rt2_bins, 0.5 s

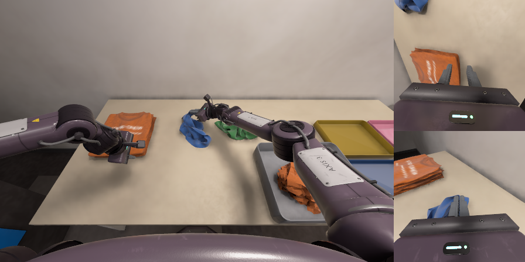R 750 29 104, 49 75 -44, 85 -52 6, 2. L 444 269 162, 38 0 -93, -92 8 -38, 35. Base. Head 0 50. Camera 133 1 673, 64 0 -77, 0 -100 0

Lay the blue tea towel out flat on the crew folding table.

0 128 128 170 128 128 128 255 128 129 169 128 128 128 173 128 128 128 128 128
